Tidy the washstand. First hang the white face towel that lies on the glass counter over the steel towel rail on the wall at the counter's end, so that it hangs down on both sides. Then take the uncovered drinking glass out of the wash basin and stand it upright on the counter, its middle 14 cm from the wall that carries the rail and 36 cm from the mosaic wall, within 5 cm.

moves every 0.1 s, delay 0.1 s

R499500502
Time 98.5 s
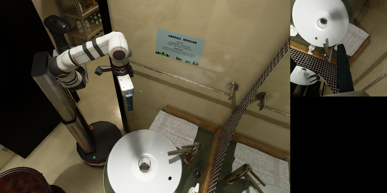C551 R475636370500600500469500595096e413607379

R500502501
R500508501e501510499
R499517501e501518499
R499524501e499523497
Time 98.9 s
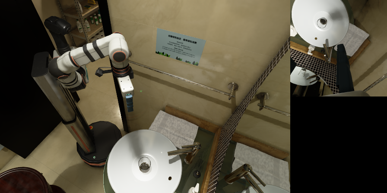C551 R475640370500600500469500595096e412610378

R500525501e499523496
R500522502e500522498
R499520502e501521500
R499519502e501521501
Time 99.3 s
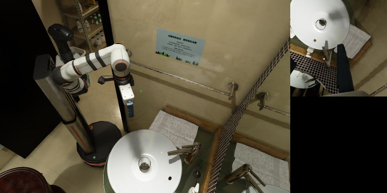C551 R475650370500600500469500595096e412620378

R500515502e503519503
R500507501e503512504
hold
hold
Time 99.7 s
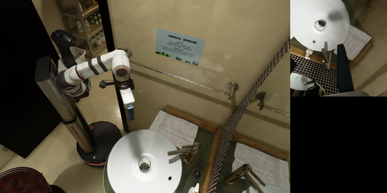C551 R475654370500600500469500595096e413625379

hold
hold
R495506492502497497500
R491513485504492495500
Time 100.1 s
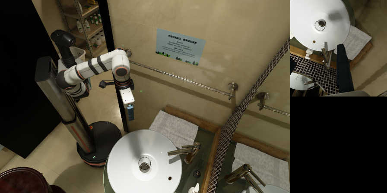C551 R475655369502600501468499595096e411627376

R492520485505488495500
R498525490506485495500
R506526500506483495500
R511525507505483496500
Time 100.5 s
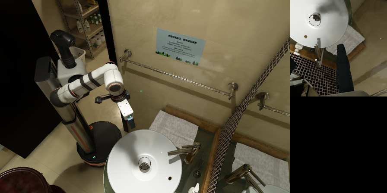C551 R474665364509599512447494585096e407640361

R512525511504483497500
R512524513505483497500
R513524514505483497500
R514524514505483496500
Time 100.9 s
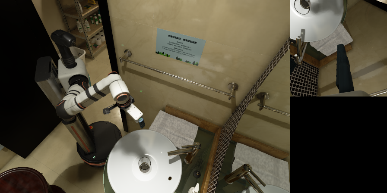C551 R479677369509597522426491567096e412651355

R513524516505484496500
R513524518505484496500
R513524518505483496500
R514525519505483495500e519533497
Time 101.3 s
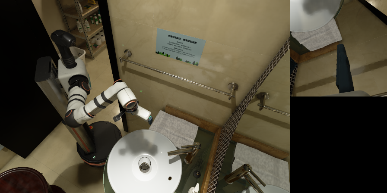C551 R485688375507595532411492545096e419663352

R515524520505484494500e516525499
R515523519505484494500e509511501
R515524518505484494500e514528502
R516524519505485493500e522542505
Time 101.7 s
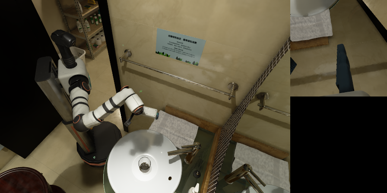C551 R492699383506591541402498520096e426675352

R518526518505485492500e519538508
R519528517505485491500e516532510
R519530516504485491500e514532511
R519531514503486490500e513530513
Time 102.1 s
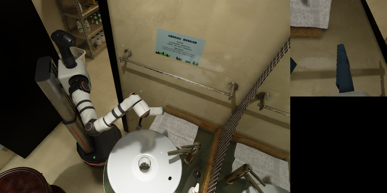C551 R500711391507587549400509497096e434691356

R520535513502486489500
R520539513501487488500
R521542513499487487500
R521544512497487487500
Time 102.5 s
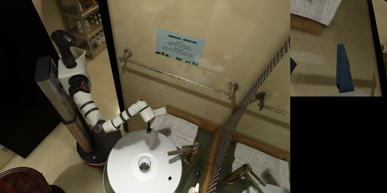C551 R509728396511584553407527476096e439705364

R521546511495488488500
R520547509492489488500
R516544508490489489500
R511540508488488491500
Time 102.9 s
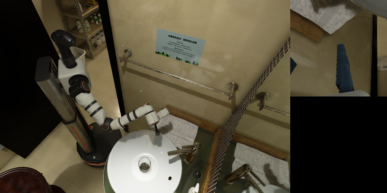C551 R518748401515587547419538456096e443718378

R508536507486488493500
R506534507486489494500
R504530507486489495500
R503526507485489497500
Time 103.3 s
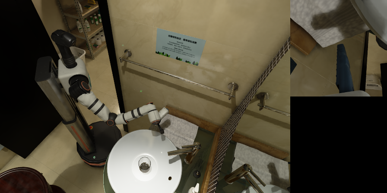C551 R521763405516593532432534435096e445725392

R501521506485488498500
R500518506486488498497
R500513505486488499500
R499510506486488500491
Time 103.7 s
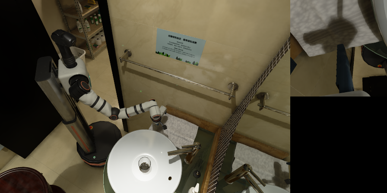C551 R522771408513598514446519418093e447727404

R499506506486488500500
R500504506487489500497
R500501506490491500500
R498500505493494500500
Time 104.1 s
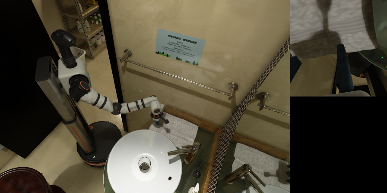C551 R522774410512599498461503408084e449726413

R498499502496497500500
hold
hold
hold
hold
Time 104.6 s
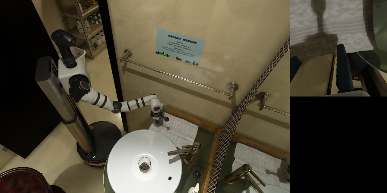C551 R522774411511599495464500407084e448726415

hold
R498499501
hold
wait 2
R500512499
